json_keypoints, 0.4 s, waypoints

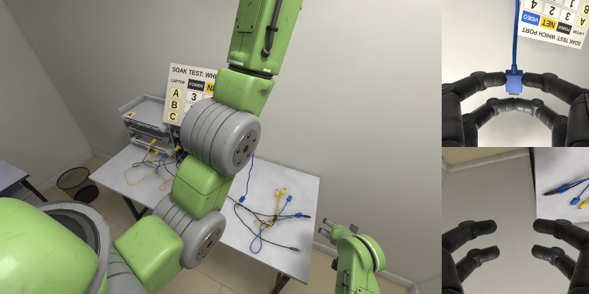R 565 -219 974, 64 -12 -76, 19 98 0, 40, tips 18 -28 131, 18 28 130, -18 28 131, -18 -28 131. L 648 167 1601, 77 28 -58, -34 94 0, 15, tips 19 13 130, 18 -17 131, -18 -5 132, -18 5 132. Base. Head 25 41. Camera 110 35 1655, 68 32 -66, 42 -91 0
{"right": {"points": [487.7, -204.4, 1065.2, 559.0, -248.4, 974.2, 570.5, -189.6, 974.5], "thumb": [18.4, -28.1, 130.6], "index": [18.4, 27.8, 130.5], "middle": [-18.4, 27.7, 130.8], "ring": [-18.4, -28.0, 130.5]}, "left": {"points": [555.5, 133.8, 1670.2, 641.7, 183.7, 1601.1, 653.5, 150.9, 1601.0], "thumb": [18.6, 13.5, 130.2], "index": [18.4, -17.3, 130.7], "middle": [-18.4, -5.2, 132.2], "ring": [-18.4, 5.2, 131.7]}, "base": [0.0, 0.0, 0.000], "head": [0.434, 0.721]}

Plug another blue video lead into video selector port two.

{"right": {"points": [501.0, -226.1, 1090.5, 567.2, -270.6, 996.0, 579.9, -212.1, 996.3], "index": [18.4, 27.9, 130.4], "middle": [-18.4, 27.8, 130.7], "ring": [-18.4, -28.0, 130.4]}, "left": {"points": [600.4, 137.7, 1656.5, 692.0, 181.5, 1591.7, 698.8, 162.6, 1591.7], "thumb": [18.6, 7.3, 126.9], "index": [24.4, -7.2, 125.9], "middle": [-18.4, 8.0, 124.4], "ring": [-18.4, -7.4, 124.0]}, "base": [0.0, 0.1, 0.000], "head": [0.433, 0.722]}
